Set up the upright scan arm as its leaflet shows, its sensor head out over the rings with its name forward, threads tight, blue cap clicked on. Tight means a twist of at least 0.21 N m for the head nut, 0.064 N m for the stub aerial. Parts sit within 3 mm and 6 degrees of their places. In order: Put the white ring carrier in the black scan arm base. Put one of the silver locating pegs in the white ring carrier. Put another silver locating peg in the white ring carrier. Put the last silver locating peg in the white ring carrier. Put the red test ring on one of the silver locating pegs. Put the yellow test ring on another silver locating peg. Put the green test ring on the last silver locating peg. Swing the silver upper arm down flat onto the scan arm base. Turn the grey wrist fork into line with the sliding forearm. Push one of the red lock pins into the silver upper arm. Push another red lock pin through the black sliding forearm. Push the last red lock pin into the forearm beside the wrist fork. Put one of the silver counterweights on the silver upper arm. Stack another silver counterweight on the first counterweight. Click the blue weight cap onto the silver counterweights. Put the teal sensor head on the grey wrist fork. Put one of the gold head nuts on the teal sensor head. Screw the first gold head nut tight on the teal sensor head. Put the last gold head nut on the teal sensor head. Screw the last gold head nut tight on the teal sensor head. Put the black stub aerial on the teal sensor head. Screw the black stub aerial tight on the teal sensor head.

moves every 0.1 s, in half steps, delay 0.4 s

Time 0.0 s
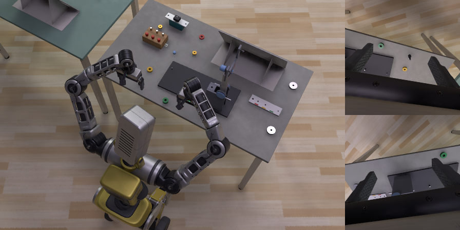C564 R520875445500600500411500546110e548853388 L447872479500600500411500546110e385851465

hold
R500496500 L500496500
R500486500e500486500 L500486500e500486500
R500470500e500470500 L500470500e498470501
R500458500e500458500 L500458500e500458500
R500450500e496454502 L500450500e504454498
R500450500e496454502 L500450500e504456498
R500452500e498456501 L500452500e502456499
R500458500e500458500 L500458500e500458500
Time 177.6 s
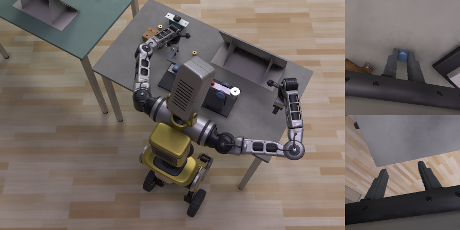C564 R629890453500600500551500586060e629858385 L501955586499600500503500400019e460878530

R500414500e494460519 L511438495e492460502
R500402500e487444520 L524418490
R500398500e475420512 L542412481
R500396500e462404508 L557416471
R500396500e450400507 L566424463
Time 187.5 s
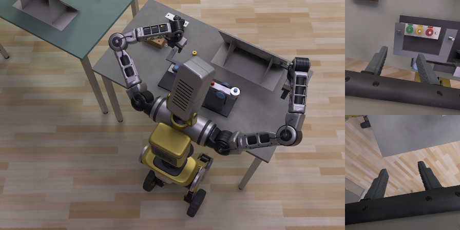C564 R629851453500600500551500586060e617828390 L501882541494598521581517444058e434837515

B498500488
B498500482
B497500476
B496500470
R501500497 B495500464
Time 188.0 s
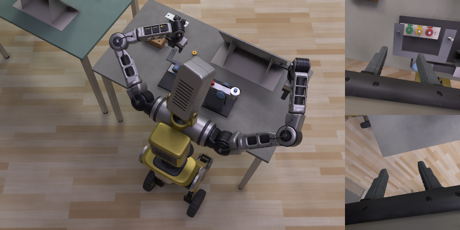C564 R629851452500600500552500586060e617828389 L502882541494598521580517443058e435837516

B495500459
L502500499 B494500453
B493501448
B493501443
B492501439
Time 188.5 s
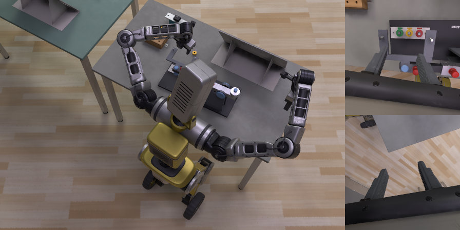C564 R631851436500600500561500580060e613828376 L514882539496598521573517434058e444836520

R500500500 B492500435
B491500431
R499500498 B491500427
B490501423
L502500499 B490501421
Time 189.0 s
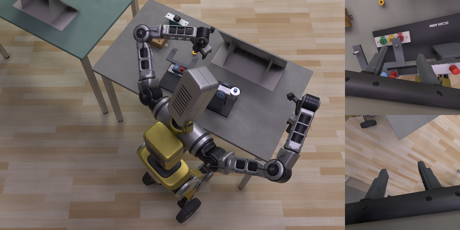C564 R630851406500600500576500565060e600829353 L537882531500598522558517420058e463836527

B490501419
B489501417
B489501415
B489501414
B489501414
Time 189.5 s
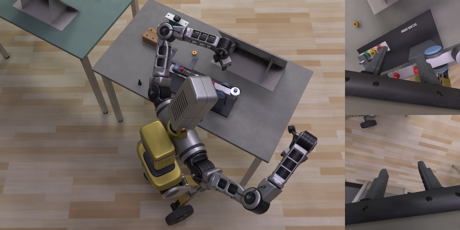C564 R619851367500600500591500542060e576829324 L565882512507598521534517407058e492836530

R500500500 B489501414
B489501414
B489501414
B489501415
B490500417
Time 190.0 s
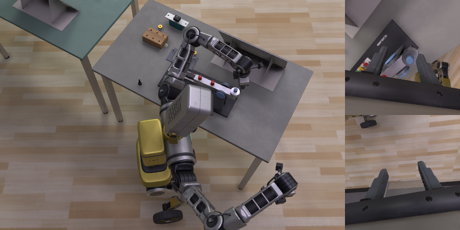C564 R593851329500600500599500511060e539829302 L588882484513598518503517402058e524836523

B490500420
B490501422
B490501424
B491501428
B492500432
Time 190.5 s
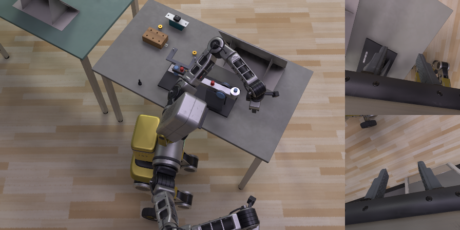C564 R557851300500600500598500479060e497829292 L601882449518598513472517406058e553836506

L501500502 B492500436
B492500440
B493501444
B493501449
R503500501 B494500455
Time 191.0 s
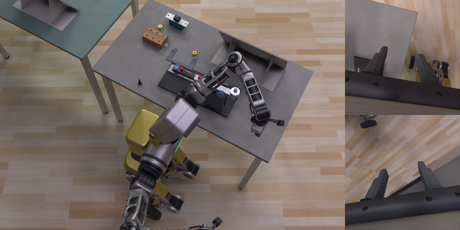C564 R521851286500600500589500454060e460829294 L603882418520598508447517417058e573836485

B495500461
R502500499 B496500466
L501500502 B496500471
B497500477
B498500484
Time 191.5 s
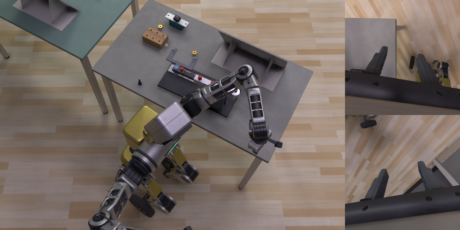C564 R493851283500600500578500437060e434829302 L599882396522598504432518428058e583836467

R503500501 L501500502 B499500490
hold
B494500503
B483500512
B470500520
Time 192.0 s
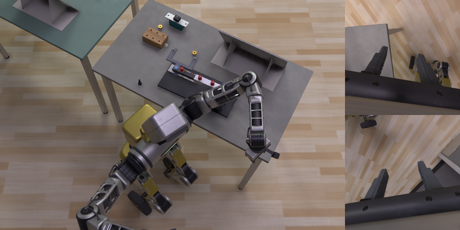C564 R481851282500600500572500431060e422829308 L596882387522598502426517435058e586836458

B459499527
R499498503 L499500503 B450498533
R500500500 B443498539
B438498543
L499498503 B435498544
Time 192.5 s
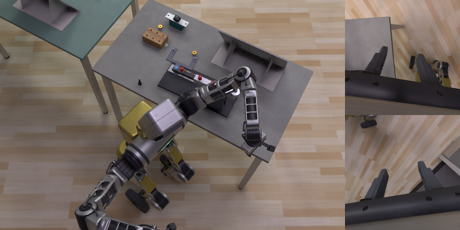C564 R480851289500600500575500434060e420828312 L591882397522598502429517432058e580837465

B434497544
B436497543
B441497541
B447498536
B455499531
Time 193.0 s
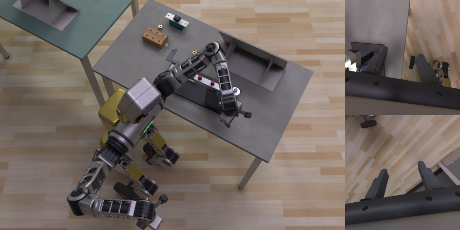C564 R474851312500600500584500446060e412828325 L567882436521598505440517422058e548837500

B466499524
L501502497 B477499516
R503502496 B489500508
B497500506
B501500514
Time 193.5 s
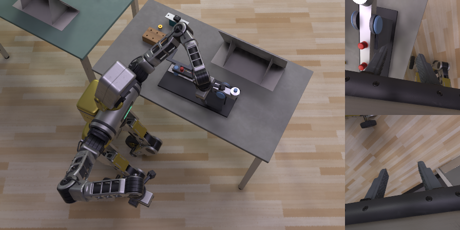C564 R465851331500600500591500458060e402828336 L541882467520598508451517414058e511837529

B500500528
R501500502 B499501542
B498500553
R502500504500498500500 L501500502 B497500562
L501500502 B497500569
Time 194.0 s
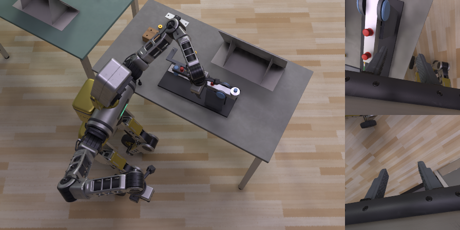C564 R467851335500600500593500462060e401828338 L536882474520598509455518412058e502837536

L499500503500498500500 B498500574
R501498502 B498500576
R502500499 B498500575
B498500571
B498500565
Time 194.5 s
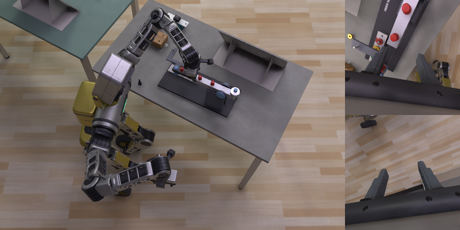C564 R491851350500600500599500484060e425828338 L528882501517598513476517405058e483837552

B498500557
R499500498 B498500547
B499500535
L501500497 B500500521
R499500498
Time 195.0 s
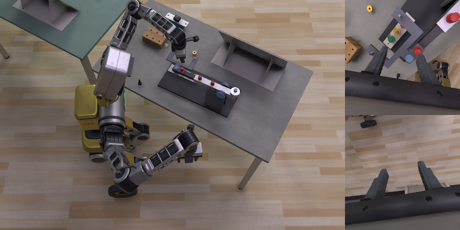C564 R515851375500600500599500510060e455828346 L510882530513598517502517402058e453837568

R498500496 L503500496500502500500
hold
R500500500
R501500502500502500500
hold
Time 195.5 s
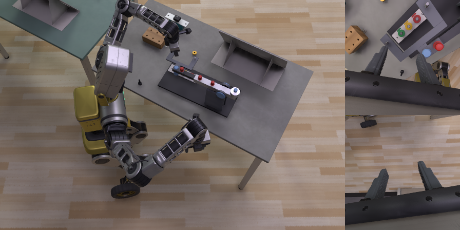C564 R521851384500600500598500519060e466828351 L503882538511598519511517402058e439837571

hold
L500512531501490497500
L500522563501480493500
L501532587500478491500
L501536596503478492500
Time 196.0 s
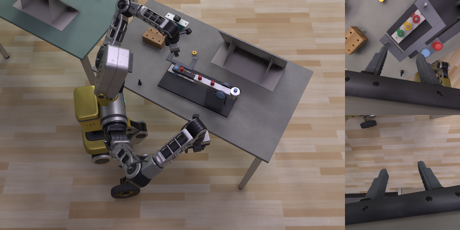C564 R521851384500600500598500518060e466829351 L503882538512598518510517402058e440837571

L501538600503476492500
L501536600503476492500e462534523
L501536600502476490500e463534521
L501536600502478490500e466532517
L501538600502478490500
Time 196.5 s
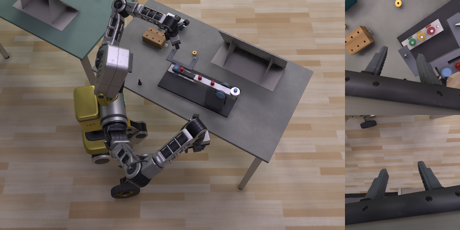C564 R521851384500600500598500518060e466829351 L503890557514597522528517406058e433844578

L501538600502478490500
L500538598502476490500e481538512
L500538598502476490500
L501540600501478488500
L501540600501478488500
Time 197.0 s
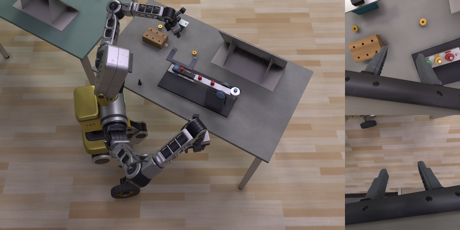C564 R521851384500600500598500518060e466829351 L503900584517595526549515414058e424853583

L502540597501478488500
L501540596501478488500
L501542596501478488500
L503544592501478488500
L504546576501478488500
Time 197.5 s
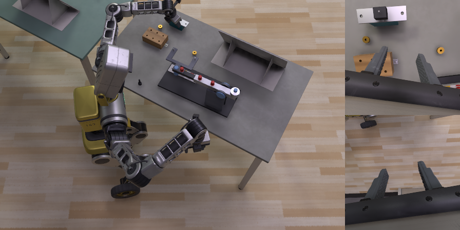C564 R521851384500600500598500518060e466828351 L503910611520593530567509427058e420861585

L504542556499480489500
L502524530500488491500
hold
L502500499
L502500499500500500500
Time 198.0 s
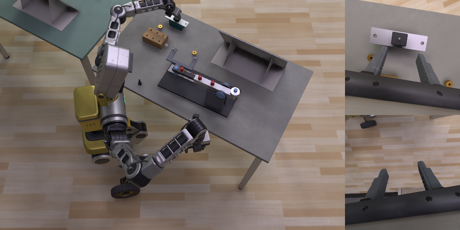C564 R521851384500600500598500518060e466828351 L503923635522591535582502442058e425864585

hold
L503502501
L513510516
L521522530
L519544524
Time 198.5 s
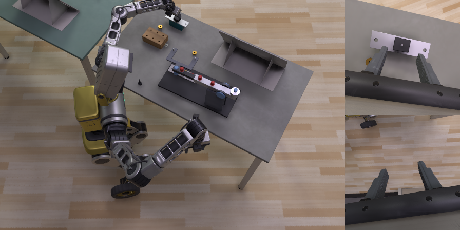C564 R521851384500600500598500518060e466828351 L503925637524590535584500445058e426865584

L508558512
L502554504500500500500
L501538502
L502518499
L500506500
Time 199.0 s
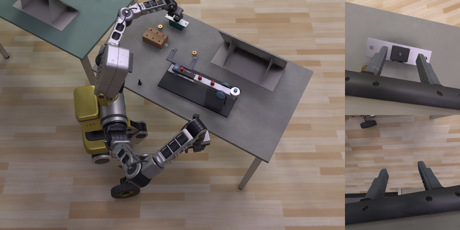C564 R521851384500600500598500518060e466828351 L506932641523591535584500445058e434867583

hold
hold
L500500500500500500460
L500500500500500500460
L500500500500500500460
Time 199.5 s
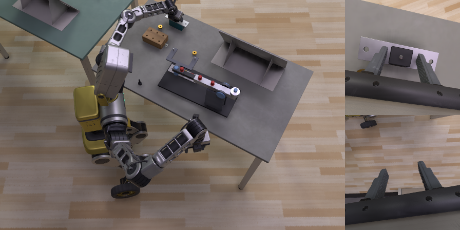C564 R521851384500600500598500518060e466828351 L506938642523591535584500445058e436871582

L502500499500500500490
L502496499500500500490
L502482499500500500490
L501466497501502502500
L499456494499514507500
L500458487499526512500
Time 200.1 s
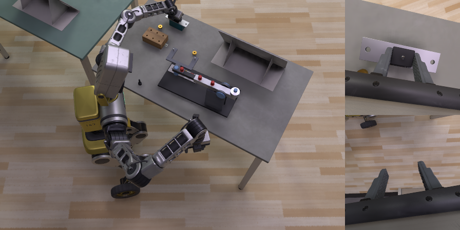C564 R521851384500600500598500518060e466828351 L506938642523591535584500445040e436871582

L502460477498532514500
L501464470499534516500
L501466466499534516500
L502468463498534514500
L501470462497534513500
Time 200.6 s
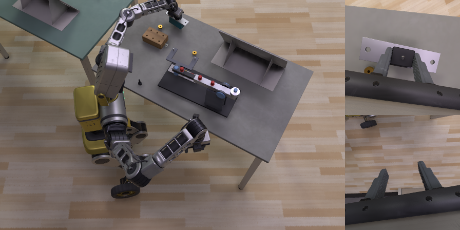C564 R521851384500600500598500518060e466828351 L506930640521592532576505435040e436868582

L500472460497534513500
L502472459496534513500
L502472459496536513500
L504472458496536511500
L502474459496534511500
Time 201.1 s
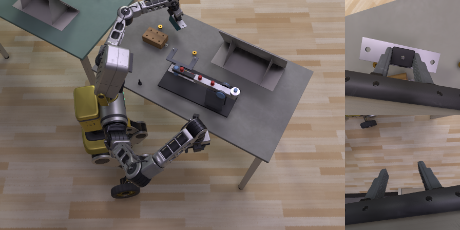C564 R521851384500600500598500518060e466828351 L507922630517596524550512414040e434865583

L502474459496534511500
L502474459495536512500
L501474457494536510500
L501474457495536507500
L502476459495536507500e504482496
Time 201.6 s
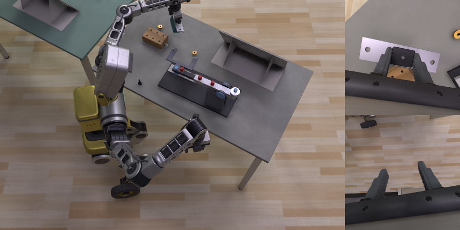C564 R521851384500600500598500518060e466828351 L507916619513598515518513403040e434862582

L501478462493536508500e508484494
L502478463493536508500
L501480466494536505500
L501482470494534505500
L499486476494532505500
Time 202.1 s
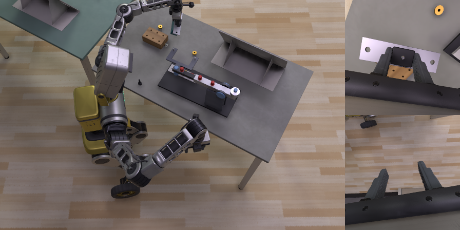C564 R521851384500600500598500518060e466828351 L508910608508599506484508402040e435859582

L500492487496520504500
L500496496498508501500
hold
hold
B500500499
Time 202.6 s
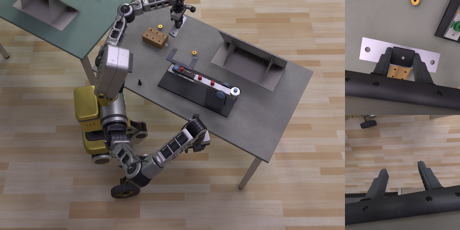C564 R521851384500600500598500518060e466829351 L508906601504600498454500411040e437857580

B500500489
B500500475
R498500496 L503496496501500502500 B500500466
B500500470
L499496498
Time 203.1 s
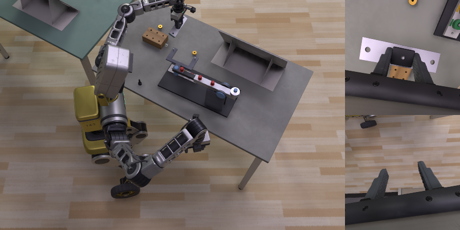C564 R521851384500600500598500518060e466829351 L509906600504600498452500412040e438857580

R501500502 L495498503
hold
hold
hold
hold
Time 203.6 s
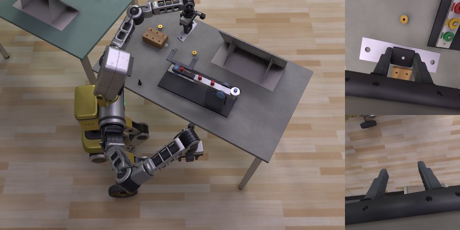C564 R514851374500600500600500510060e456829346 L521906591503600498445500417040e449857577

hold
L499490489496516502500
L498480479493530504500
L497474472493536504500
L498470470493536504500
L498468465491536504500
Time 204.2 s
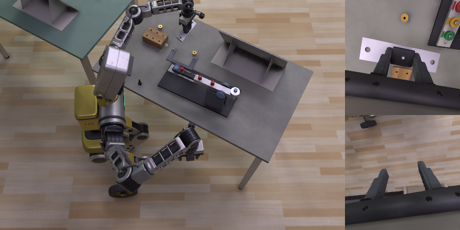C564 R515851375500600500600500510060e457829347 L520906591503600498445500416040e448857577

L497466463490536503500
L496466462489536501500
L498464461489536501500
L498464461489536501500
L498464461489536501500
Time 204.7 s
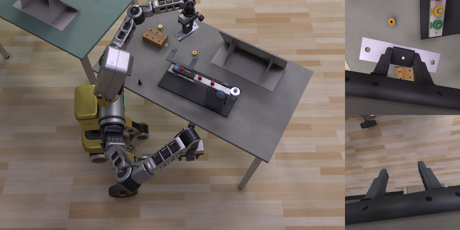C564 R515851375500600500600500510060e457829347 L520900584498599490422492437040e451855576

L498466461489534501500
L498466461488534499500
L496466462487534497500
L498464461487536497500
L498466461487536497500
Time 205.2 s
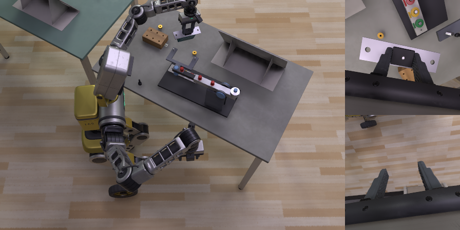C564 R515851375500600500600500510060e457829347 L519891574493598482406487468040e454853573

L497468459487534497500
L497470459487534496500e507484487
L498470461487534496500e505476484
L497472463487534496500e508478485
L498478465484532495500e507484487
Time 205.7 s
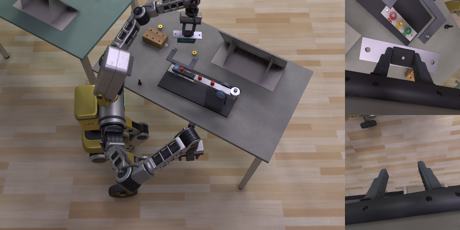C564 R515851375500600500600500510060e457829347 L519882563487596474401487502040e457851570

L499490471484532495500e506492490
L498500479486530494500e504500496
L498504487491520496500e504502498
hold
hold
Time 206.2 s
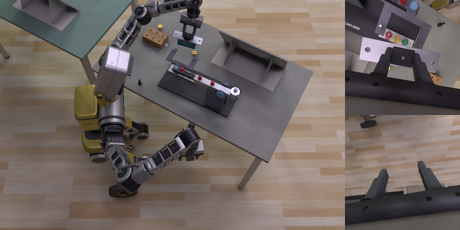C564 R515851375500600500600500510060e457829347 L519876553482592466406494534040e460846567

hold
L487512482
L477530467
L477548467
L484558477
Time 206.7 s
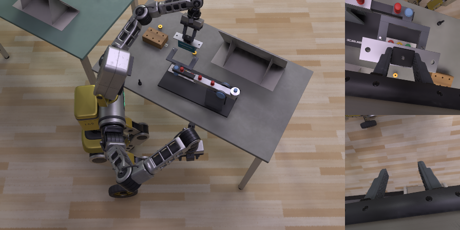C564 R515851375500600500600500510060e457829347 L519876550480591463412500548040e460846567

L491554487499502503500
L495542494
L497528499500500500500
L500520500
L500512500
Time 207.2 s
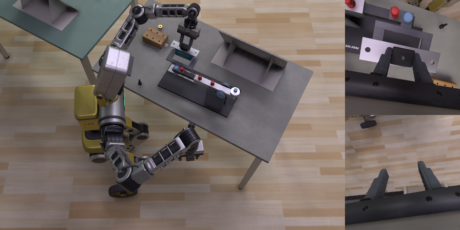C564 R515851375500600500600500510060e457829347 L514888543480591463412500548040e455850572

L500510500
L498514501
L498516501
L500518500
L502516499
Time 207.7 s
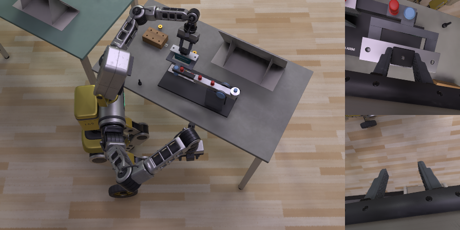C564 R515851375500600500600500510060e457829347 L514895543479591463412500548040e454854573

L500510500
hold
hold
hold
L500478500e500486496
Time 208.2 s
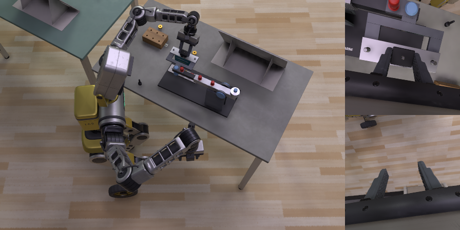C564 R515851375500600500600500510060e457829347 L514899543479591463412500548040e454856574

L500456500e503478492
L499424498e505470488
L499408498500498500500e506466486
L501424497500484500500
L500456496500470500500
L499474498500462500500
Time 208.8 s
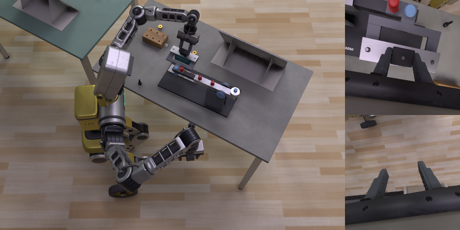C564 R515851375500600500600500510060e457829347 L514895543479591463412500548040e454853573

L499474498500462500500
L498474496500462500500
L500480496500462500500
L500488496500462500500
L498494496500462500500
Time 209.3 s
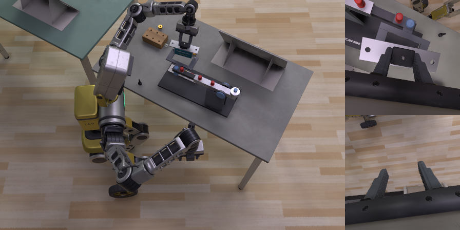C564 R515851375500600500600500510060e457829346 L514880542486591460405499531040e452848573

L498496496499462498500
L499498498497462499500e474500511
L499496498498462501500
L498496496500462500500
L498496496500464500500
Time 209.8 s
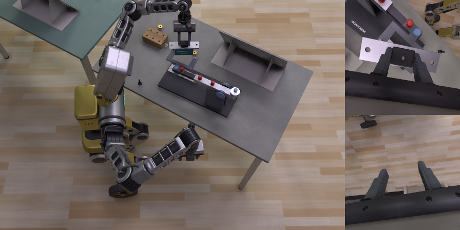C564 R515851375500600500600500510060e457829346 L514876541501591458400499495040e445849576

L499498498500462500500
L501498497500462500500
L498498496500462500500
L498496496500462500500
L499496498500462500500
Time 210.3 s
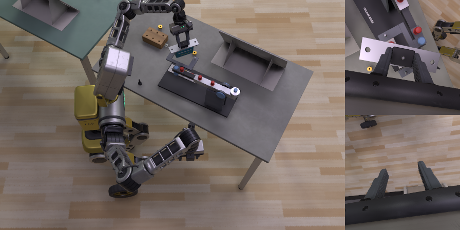C564 R515851375500600500600500510060e457829347 L513876540516591461408499461040e439850579

L499498498500462500500
L498498496500462500500e485492501
L496496497500462500500
L497496499500462500500
L499498498500462500500
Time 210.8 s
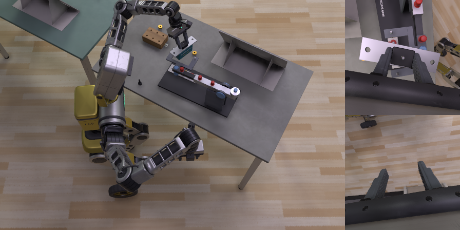C564 R515851375500600500600500510060e457829347 L513876540529591469428500431040e434851581

L498498496500462500500
L498496496500462500500
L496496497500462500500
L496498497500464500500
L497498499500462500500
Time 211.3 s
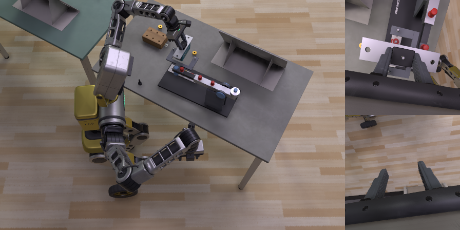C564 R515851375500600500600500510060e457829347 L513876539538591482456500410040e432849581

L499496498500462500500
L498496496500462500500e506478490
L496498497500462500500
L496498497500462500500
L496496497500462500500
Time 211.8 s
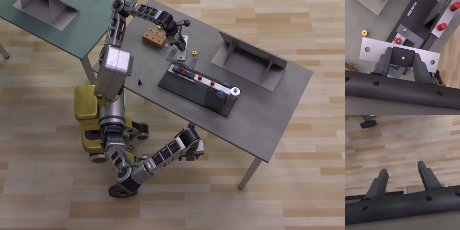C564 R515851375500600500600500510060e457829347 L513876539542591496490500400040e432847580

L496498497500462500500
L496498497500462500500e512474483
L496498497500462500500
L496496497500462500500
L496496497502462499500
